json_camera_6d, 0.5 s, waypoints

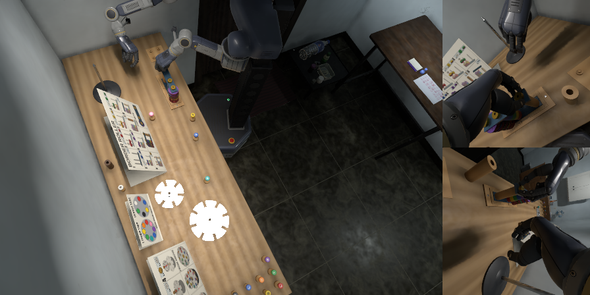R -495 -457 1457, -33 71 62, 89 46 -5, 32, tips 15 23 124, 24 70 125, 6 71 126, -10 40 66, -22 39 60. L -309 -432 1470, -13 34 93, 93 -28 23, 14, tips 19 -32 124, 24 -61 126, 5 -60 124, -10 -43 55, -22 -42 50. Base. Camera 1393, 13 -35 -93
{"right": {"position": [-0.495, -0.457, 1.457], "rotation": [0.320, -0.533, 0.783, 0.886, 0.460, -0.048], "gripper": 0.032, "thumb": [0.015, 0.023, 0.124], "index": [0.024, 0.070, 0.125], "middle": [0.006, 0.071, 0.126], "ring": [-0.010, 0.040, 0.066], "little": [-0.022, 0.039, 0.060]}, "left": {"position": [-0.309, -0.432, 1.470], "rotation": [-0.342, -0.897, 0.280, 0.931, -0.283, 0.230], "gripper": 0.014, "thumb": [0.019, -0.032, 0.124], "index": [0.024, -0.061, 0.126], "middle": [0.005, -0.060, 0.124], "ring": [-0.010, -0.043, 0.055], "little": [-0.022, -0.042, 0.050]}, "base": [0.000, 0.000, 0.000]}

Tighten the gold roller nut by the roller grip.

{"right": {"position": [-0.495, -0.457, 1.457], "rotation": [0.319, -0.533, 0.783, 0.886, 0.460, -0.048], "gripper": 0.032, "thumb": [0.016, 0.024, 0.124], "index": [0.024, 0.070, 0.125], "middle": [0.006, 0.071, 0.126], "ring": [-0.010, 0.040, 0.066], "little": [-0.021, 0.039, 0.060]}, "left": {"position": [-0.310, -0.432, 1.470], "rotation": [-0.297, -0.909, 0.292, 0.947, -0.241, 0.215], "gripper": 0.000, "thumb": [0.012, -0.061, 0.111], "index": [0.021, -0.043, 0.119], "middle": [0.005, -0.050, 0.120], "ring": [-0.010, -0.043, 0.056], "little": [-0.021, -0.041, 0.051]}, "base": [0.000, 0.000, 0.000]}
